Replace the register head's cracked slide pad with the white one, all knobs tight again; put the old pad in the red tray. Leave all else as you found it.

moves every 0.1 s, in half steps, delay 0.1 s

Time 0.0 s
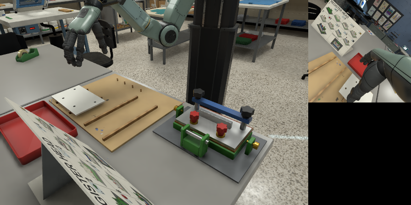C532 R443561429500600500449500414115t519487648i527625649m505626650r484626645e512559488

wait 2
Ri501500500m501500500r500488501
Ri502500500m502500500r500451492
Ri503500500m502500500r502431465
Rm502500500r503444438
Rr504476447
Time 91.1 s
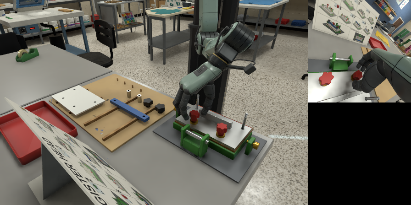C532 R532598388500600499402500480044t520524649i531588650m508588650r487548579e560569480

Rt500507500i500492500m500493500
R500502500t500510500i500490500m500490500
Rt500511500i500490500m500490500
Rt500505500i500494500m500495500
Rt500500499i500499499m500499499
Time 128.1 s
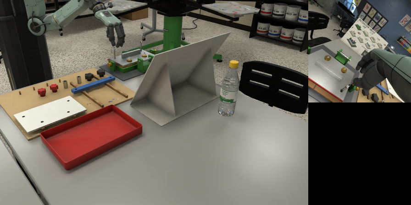C531 R456613585511599487567483428028t520533649i530579650m508579650r487548579e352601617

R554512557
R543512545
R533510535500498500500
R518506519
hold
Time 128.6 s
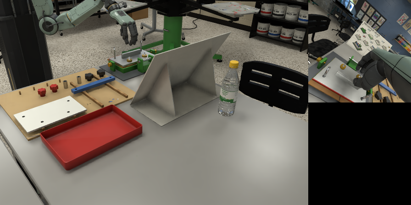C531 R468616597511599487566483426028t520533649i530579650m508579650r487548579e361600619

R500500500
hold
hold
R500520500502500499500
R500542500500500497500
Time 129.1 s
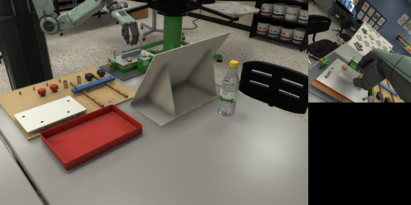C531 R469616598511599487566483427028t520533649i530579650m508579650r487548579e361600619

R499550498
R499548498
R500540500
R500530500t500502500i500497500m500498500
R500516500t500505500i500494500m500495500
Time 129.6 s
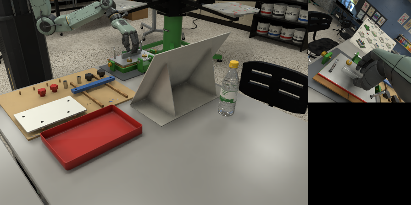C531 R469629598512598487566482427027t520533649i530579650m508579650r487548579e356601618

Rt500505500i500494500m500495500
Rt500505500i500494500m500495500
Rt500505500i500494500m500495500
Rt500505500i500494500m500495500
Rt500505500i500493500m500495500
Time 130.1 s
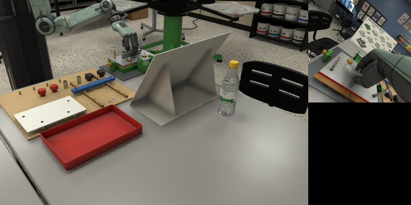C531 R469630598512598487566482427013t520540649i530571650m508572650r487548579e356601618

Rt499500500i500499500m500495500
Rt500508497i499495497m500497498
Rt502520493i498489495m499492495r500501497
Rt503531487i497483493m499487492r500500496
Rt504533486i497482493m499486493
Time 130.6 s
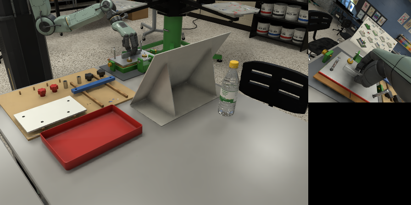C531 R469630598512598487566482427007t520542649i531568650m508569650r487549579e356601618

Rr500500497
Rt504531487r500500497
Rr500500497
R501498502500500500500r500501497
Rr500501497
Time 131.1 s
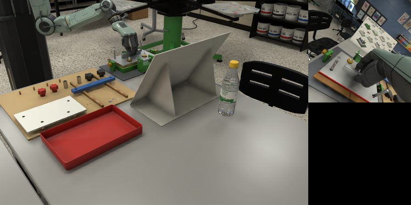C531 R469630598512598487566482427006t520543648i532568650m508568649r487548573e356601618

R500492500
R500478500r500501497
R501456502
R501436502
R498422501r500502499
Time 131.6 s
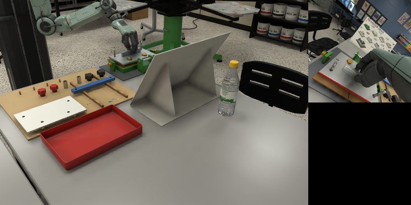C531 R469626598512599487565483426006t520543648i533568650m508568650r487550568e357601618

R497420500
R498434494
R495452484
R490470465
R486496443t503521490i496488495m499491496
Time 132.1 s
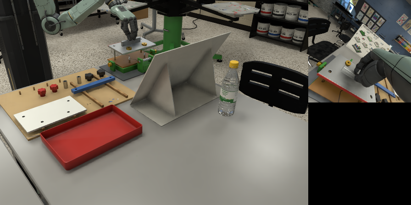C531 R469608597512598487565482426000t520554645i531562648m508562647r487552567e364600619

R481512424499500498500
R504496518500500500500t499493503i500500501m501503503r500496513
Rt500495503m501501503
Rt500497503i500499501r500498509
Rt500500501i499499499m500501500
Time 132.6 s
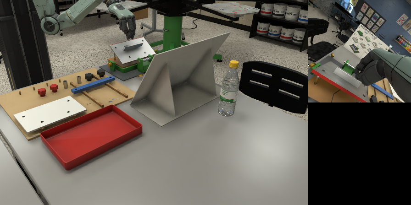C531 R468607592512598487566482427000t520550647i531563650m508563649r487548578e364600618

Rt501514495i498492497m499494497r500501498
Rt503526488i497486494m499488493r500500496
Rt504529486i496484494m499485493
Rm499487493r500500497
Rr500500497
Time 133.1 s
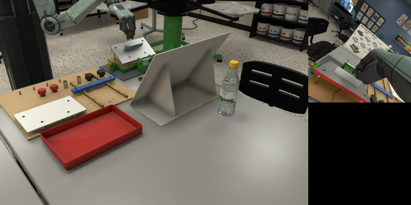C531 R468607593512598487566483427000t520553647i531561650m510560649r487548576e364600618

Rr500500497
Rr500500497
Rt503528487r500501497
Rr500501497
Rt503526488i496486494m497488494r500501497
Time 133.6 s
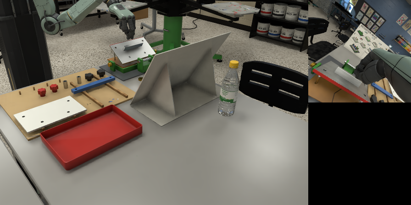C531 R468607593512598487566483427000t520553647i531561650m509560648r487549571e364600618

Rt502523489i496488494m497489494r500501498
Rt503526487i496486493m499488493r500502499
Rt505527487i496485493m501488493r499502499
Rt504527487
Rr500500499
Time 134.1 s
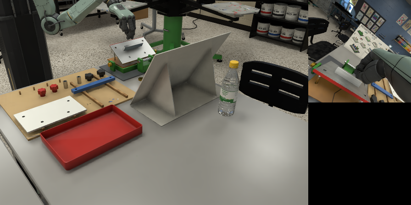C531 R468607593512598487566483427000t519554647i529562650m507559648r486552568e364600618

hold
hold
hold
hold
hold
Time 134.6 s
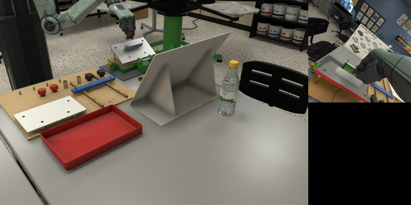C531 R468607593512598487566483427000t519554647i529562650m506558648r486552567e364600618

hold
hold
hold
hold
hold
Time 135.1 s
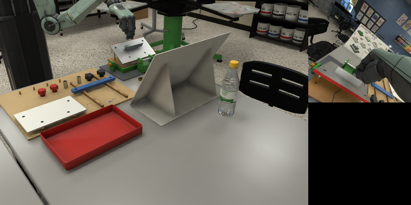C531 R468607593512598487566483427000t519554647i529562650m506558648r486552567e364600618

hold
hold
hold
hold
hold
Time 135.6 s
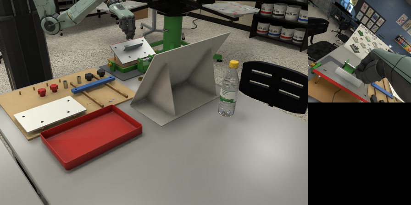C531 R468607593512598487566483427000t519554647i529562650m506558648r486552567e364600618

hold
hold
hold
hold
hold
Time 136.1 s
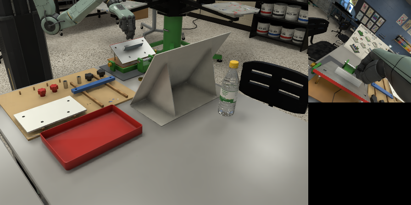C531 R468607593512598487566483427000t519554647i529562650m506558648r486552567e364600618

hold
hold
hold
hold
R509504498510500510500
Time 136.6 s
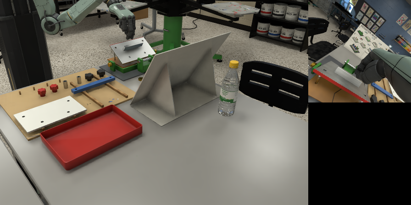C531 R468607593512598487566483427000t519554647i529562650m506558648r486552567e364600618

R516510495523500520500t504520491i499488495m501492495r500499502
R519512492527500525500t502500498i501503498m502506499r500498506
R518510494527500525500t501481501i501509498m502518501r500497508
R516508495526500523500t500477502i501516501m501519502r500499507
R516510495527500522500i501516501m501516502r500499507
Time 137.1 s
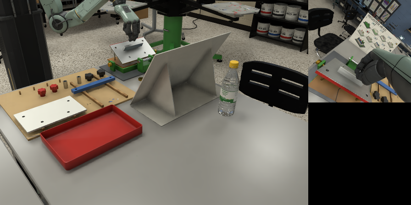C531 R471610592493599508566511426006t520544647i530568648m508571648r487549574e381595614

R516510495527500522500i500510501
R516510495524500522500i500504500
R512506496515500513500
hold
hold
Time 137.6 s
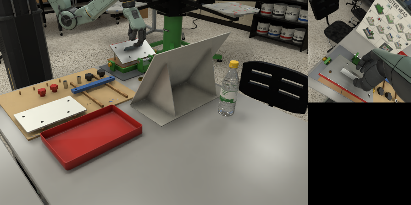C531 R474612592476593527562536430032t520531649i531581650m508582650r487548580e392590609

hold
hold
R498516504
R493528508
R492528509
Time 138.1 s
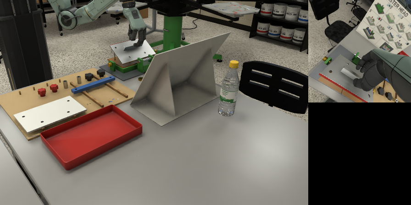C531 R474614593476593527562536430032t520531649i531581650m508582650r487548580e390591609

R493520508t500502500i500499500m500499500
R495512504t500505500i500495500m500495500
Rt500505500
Rt500504500i500495500m500495500
Rt500504500i500495500m500495500
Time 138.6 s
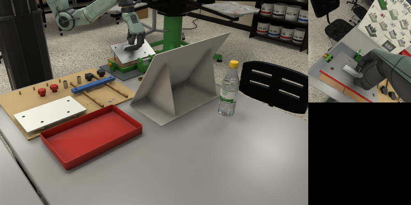C531 R472618594477593527562536430024t520535649i531577650m508578650r487548580e388592610

R500500500i500495500m500495500
Rt500504500i500495500m500495500
Rt500504500i500499500m500498500
Rt500504500m500501500
Rt500504500i500501500
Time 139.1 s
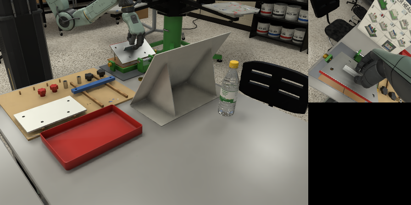C531 R473618594477593527562536430013t520541649i531572650m508572650r487548580e388592610

Rt500504500
Rt500504500
Rt501511496i499492497m499493497r500500498
Rt502524490i497485495m499486494r500500496
Rt504534483i496480492m499482491
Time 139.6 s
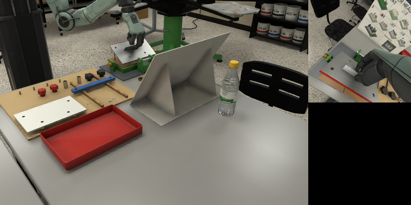C531 R473618594477593527562536430008t520545648i531572650m508572649r487548579e388592610

Rm499484492r500500496
R500496500m499484492r500500497
R500492500r500500497
R502490499m499483492r500501497
R500486500496500498500
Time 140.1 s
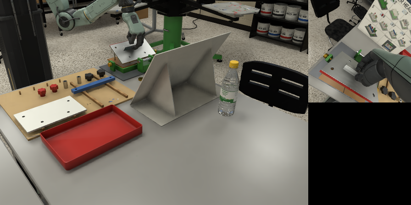C531 R473618594476593528562536430006t520547648i530571650m509572649r487548573e388592610

R494482505487500490500r500501497
R489478509480500480500
R486472511474500477500r500501497
R487472513473500475500
R489478511473500475500
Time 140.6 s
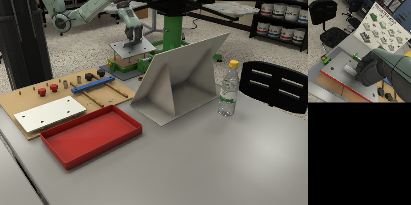C531 R471612595493599509566511426006t520547648i530571650m509572649r486550568e378596615

R489482511473500475500r500502499
R487482513473500475500
R487482513476500478500
R492488506485500487500
hold
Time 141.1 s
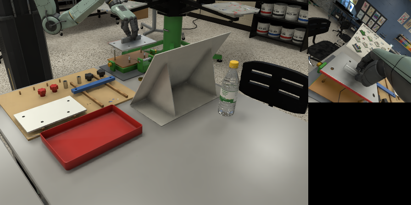C531 R469609597513598487565481427006t520547648i530571650m509571649r486552567e363600619

hold
hold
hold
R497494502
hold
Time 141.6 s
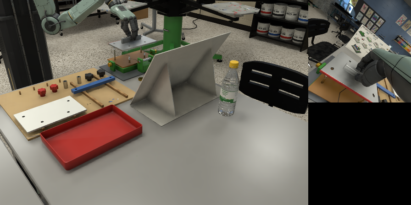C531 R469609597513598487565482427006t520547648i530571650m509571649r486552567e363600619

hold
R497498487
R492498471
R486500453
R482504438499498498500
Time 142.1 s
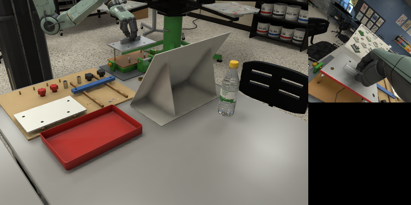C531 R468609593513598487565482427006t520547648i530571650m509571649r486552567e363600618

R477510422
R476512410
R475514403
R475514400
R475516400496500498500
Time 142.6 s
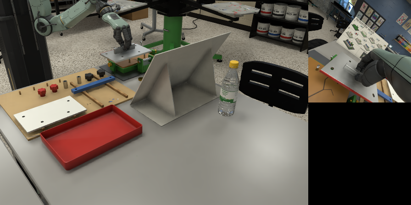C531 R462614569513598487566482427006t520547648i529571650m509571649r486552567e357601615

R474516401
R473516400
R475516400
R475516400
R475516400496498498500
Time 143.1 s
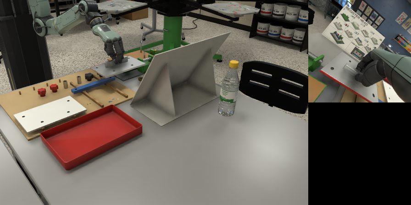C531 R456620541514598487566481428006t520547648i529571650m509571649r486552567e357600611

R474518401
R475516403
R477520412
R480524422
R486530443
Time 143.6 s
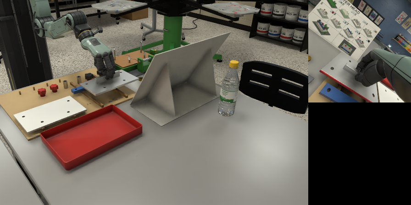C531 R449628513514598486567480429006t520547648i529571650m509571649r486552567e361599601

R492530463
R496526485
R500518497
R501508504t503532485i498482493m498483491
R500500503
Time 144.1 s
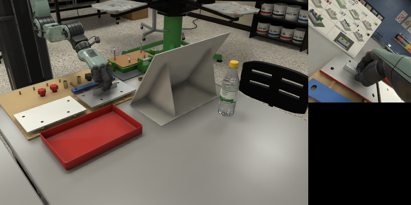C531 R448635507514598486567480428006t520547648i529571650m509572649r486552567e361598599

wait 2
R500500500500500500500t501517494i499491497m499491496
Rt500499500i500499500m500499500
Ri500501500m500501500
hold
Rt500500499i500501500m500501500
Ri500501500m500501500
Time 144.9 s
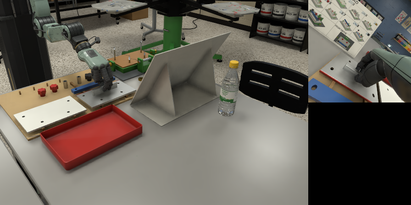C531 R448635507514598485567480428010t520544648i530573650m508573650r486552567e361598599

Rt500496500i500505500m500505500r500500501
Rt500488501i500508500m500508500r500498505
Rm500506500r500499506
R501496502t500494501i501502500m500502500r500499506
R501474502m500499500r500499506
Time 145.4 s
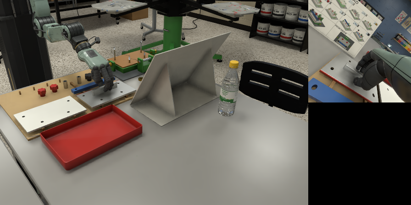C531 R448635508514598485567480428029t519533649i530581650m508581650r487551573e361598599

R500450500i500498500r500498505
R499438498i500499500r500498504
R500442500
R500466500
R500490500
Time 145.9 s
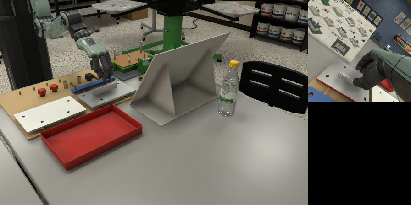C531 R448621508514598485567479428028t519533649i531580650m508580650r487548579e363598597

R500498500
hold
Ri500501500
Rt500491501i500512500m500505500r500500502
Rt498466501i500538497m500525500r499503518
Rt498444491i498554488m499552491r497532548
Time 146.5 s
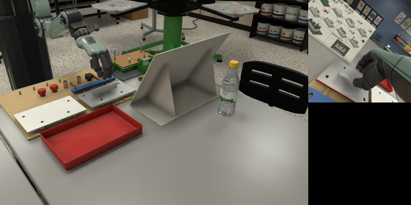C531 R448621508514598485567480428040t519527650i531588650m508584650r487548581e363598597

Rt500443481i496554479m497562479r495582548
Rt499459478m497542482r498599519
Rt500479485i498519487r501564496
Rt502492493i500508494m499509494r502524491
Rt502497496m500506495r501511494
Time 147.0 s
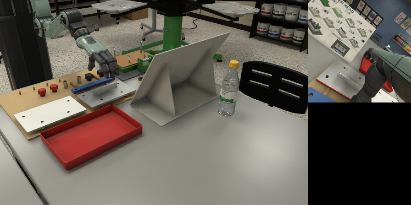C531 R448621508514598485567480428115t518457628i527654627m505652630r484648627e363598597

hold
R503498508t500507507i500498503m500496504r500500502
R507496525t500512510i500494506m500492508r500493507
R513492549503500500500t500511509i500491509m500489510r500489509
R518488575t500509505i500489509m500489509r500489509
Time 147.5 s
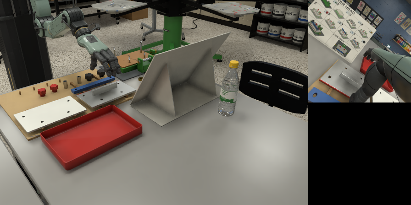C531 R449620511514598486567480428115t519465634i527651631m505649633r484650629e363598598

R524484590503500500500t500509505i500489508m500489508r500489508
R526484599504500502500i500489508r500490507
R526482599504500502500t500504503i500496504m500495504r500496503
R527484600506500501500t500502502i500496503m500496503r500497502
R527484600507500502500t500502501i500496502
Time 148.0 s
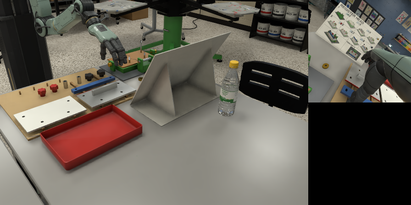C531 R456615540514598489566482427115t519477642i527637643m506635644r484636640e359600609

R526484602507500502500t500501501
R526484599t500509502i500490504m500495501
R525484594504500502500t500497498i500500501m499500500
R524488586506500501500t500498499i500503499
R522496574506498501500t500497500m500503500
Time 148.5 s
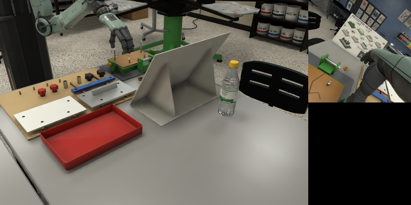C531 R462611567512599492566486426115t519478642i527632645m505633645r484634640e360600613

R520506571504498502500i500501499
R522516577504500502500
R521524582506500501500
R521526580
R518524569
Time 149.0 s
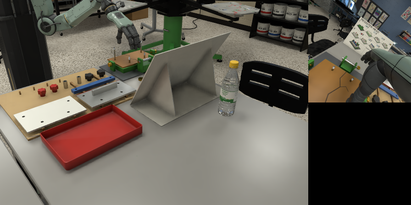C531 R467615586512599495566488426115t519478643i527633644m505634646r484634640e361600616

R516520556
R511514540
R505506519
hold
hold
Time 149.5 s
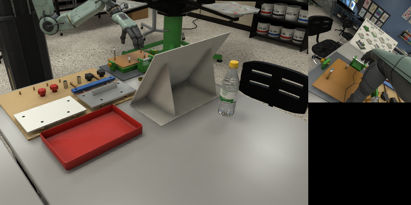C531 R470619597512599495566489426115t519478643i527633644m505634646r484634640e361600618

R499500498
hold
hold
R498520501496500498500
R497542502494500495500
R497554502495500496500
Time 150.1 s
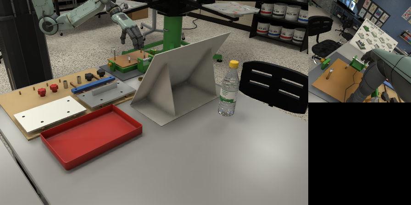C531 R470622597512599493566487426115t519478643i527633644m505634646r484634640e358600618

R497554502498500497500
R498546501
R500534500
R505518494
R507504489501500502500
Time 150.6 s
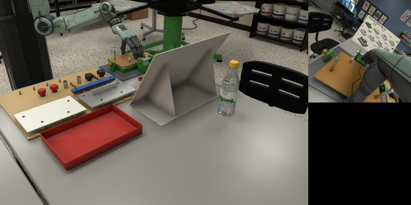C531 R470634598514599492566484427115t519478643i527633644m505634646r484634640e354601618

R508496491505500504500
R507494492508500507500
R507492492508500507500t500502500
R508494494505500504500
R502500496
